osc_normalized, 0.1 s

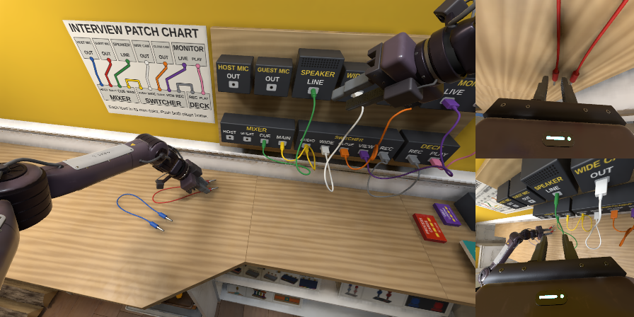R 488 -225 463, 57 42 -71, -2 -86 -52, 30. L 628 99 30, 13 -50 -86, 97 25 0, 26. Base. Head -2 44. Camera 138 -5 654, 72 -3 -70, -4 -100 0

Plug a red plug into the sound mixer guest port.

[0.000, 0.000, 0.000, 0.000, 0.000, 0.000, 0.46, -0.002, 0.001, -0.020, 0.000, 0.000, 0.000, 0.54, 0.000, 0.000, 0.000, 0.000, 0.000]
